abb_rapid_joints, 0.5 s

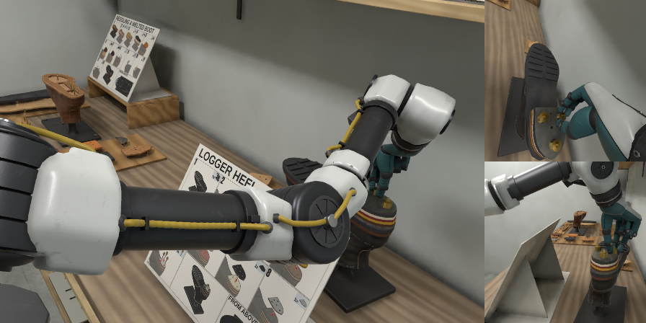R joints 48 52 57 53 -80 -27, 514 -632 238, -1 0 -100, 100 3 -1, 11, tips 16 33 124, 24 59 126, 6 59 125, -10 42 56, -22 42 51. Torso joints 405. Base. Camera -267 -396 658, 90 4 -44, 7 -100 4
MoveAbsJ [47.6,51.8,57.0,52.6,-80.1,-27.2], vmax, fine, tool0;
g_MoveTo 11.2;
Set_thumb [15.6,32.9,124.4];
Set_index [24.2,58.7,125.8];
Set_middle [6.4,59.5,125.1];
Set_ring [-10.1,42.2,56.2];
Set_little [-22.0,42.0,50.9];
Set_torso [404.7];
Set_base [0.0,0.0,0.0];

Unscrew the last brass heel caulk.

MoveAbsJ [39.7,44.8,70.6,17.2,-82.7,30.6], vmax, fine, tool0;
g_MoveTo 20.4;
Set_thumb [16.7,28.7,124.5];
Set_index [24.3,64.1,125.9];
Set_middle [6.4,64.0,125.0];
Set_ring [-10.1,41.2,58.2];
Set_little [-21.8,42.1,52.4];
